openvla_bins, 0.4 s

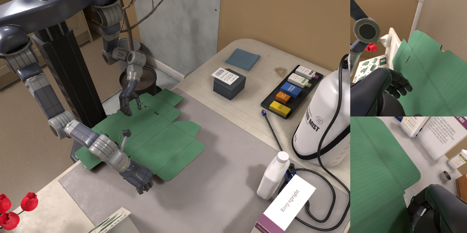R -116 251 1005, 3 63 77, 93 26 -25, 52, tips 8 -29 114, 20 36 110, 5 39 108, -10 37 104, -21 40 96. L -194 -29 1257, 38 88 28, 77 -47 43, 46, tips 18 -17 124, 21 -78 125, 4 -78 125, -12 -78 122, -27 -80 109. Base. Camera 1719, -6 -64 -76

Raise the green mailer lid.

128 128 128 128 128 128 141 128 128 128 129 129 127 128 128 128 128 128 128 128 128 128 139 147 122 93 157 126 123 128 128 128 128 128 128 128 128 128 128 128 128 128 128 128 128 128 128
